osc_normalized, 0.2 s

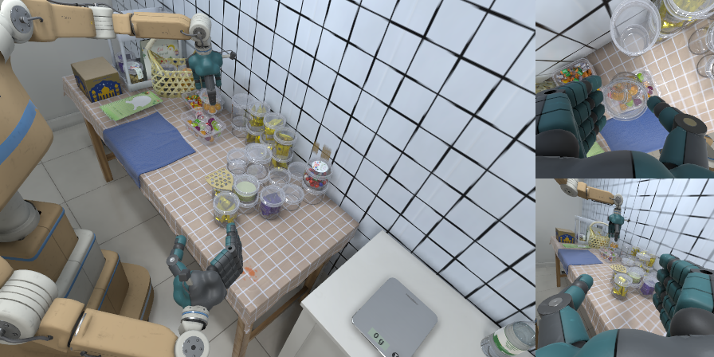R 565 -44 225, -5 100 0, 97 4 25, 119, tips 0 -74 180, 43 71 184, 14 71 184, -14 71 184, -43 71 184. L 443 662 219, 11 12 -99, 33 -94 -8, 80, tips 0 56 180, 43 -51 184, 14 -51 184, -14 -51 184, -43 -51 184. Camera 654 -507 990, 5 68 -73, 99 6 13

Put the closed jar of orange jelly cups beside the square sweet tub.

[-0.002, -0.001, 0.001, 0.000, 0.000, 0.000, -0.53, 0.000, 0.000, 0.000, 0.000, 0.000, 0.000, 0.000, 0.000, 0.000, 0.000, 0.000, 0.000, 0.000, 0.000, 0.000, 0.061, 0.223, -0.058, 0.019, 0.006, 0.001, 0.16, 0.000, 0.000, 0.000, 0.000, 0.000, 0.000, 0.000, 0.000, 0.000, 0.000, 0.000, 0.000, 0.000, 0.000, 0.000]
